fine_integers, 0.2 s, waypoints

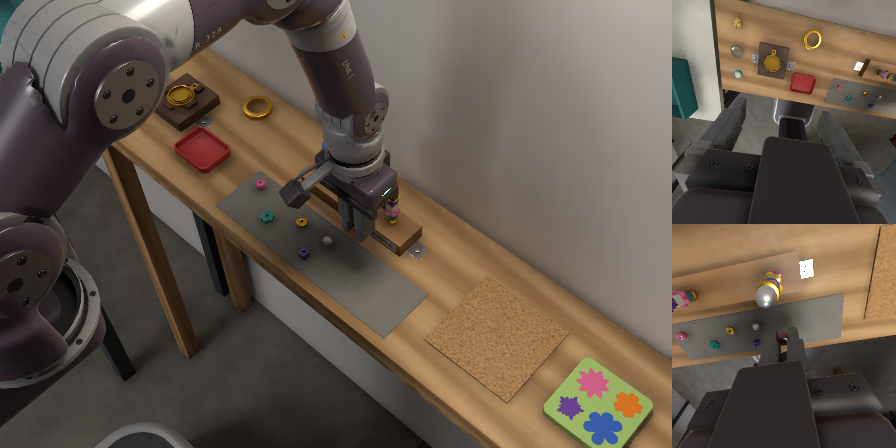R 470 -191 87, 1 0 -100, 0 -100 0, 13. L 490 187 258, 0 0 -100, 0 -100 0, 94. Base. Camera -2 -655 976, 41 44 -80, 69 -72 -5
46959,-19100,8682,31395,48,135,1288,48987,18737,25827,-31399,0,38,9400,0,0,0

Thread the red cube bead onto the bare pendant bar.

48117,-15840,12247,31393,40,-18,30,49022,18795,25808,-31405,1,15,9400,83,41,1
